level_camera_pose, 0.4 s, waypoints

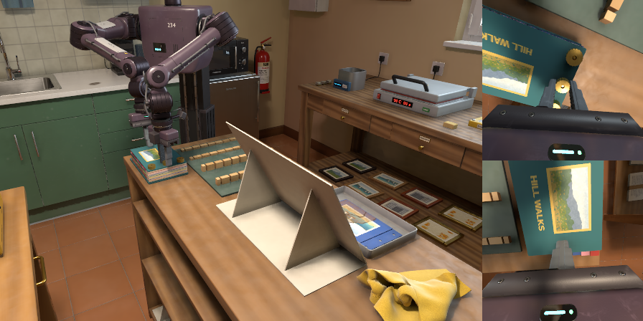R -350 536 1272, 9 99 -14, -86 0 -51, 0. L -259 537 1117, 0 100 -1, 72 0 -70, 24. Base. Camera 603, 0 43 90, 100 0 0
R412634568509599486414500449000 L435634529500600499572500430024 B500500500

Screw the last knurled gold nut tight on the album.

R413634568509599485414500448000 L435634529500600500485500401021
